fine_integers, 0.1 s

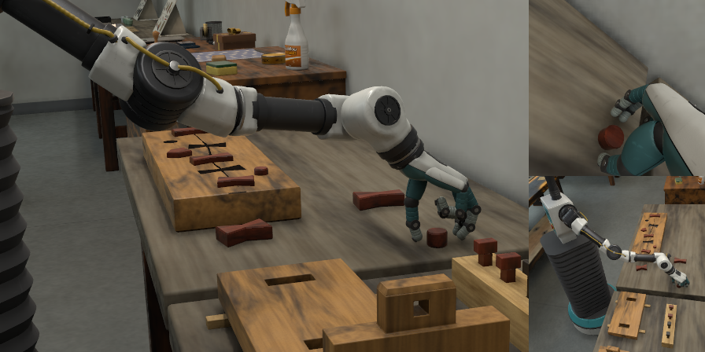R 459 -688 23, 0 0 -100, 67 -74 0, 52, tips 15 13 124, 23 81 126, 7 81 126, -10 40 66, -22 39 60. Base. Camera -753 -1164 443, 81 53 -24, 54 -84 -5
45928,-68821,2307,29287,11278,-9,5237,1524,1339,12432,2335,8062,12560,652,8090,12578,-1016,4003,6583,-2168,3862,5984,0,0,0

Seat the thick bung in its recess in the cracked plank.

45908,-68839,2319,29289,11276,-14,4571,1524,1839,12432,2335,7562,12560,652,7490,12578,-1020,3993,6580,-2144,3865,5993,-12,0,-3
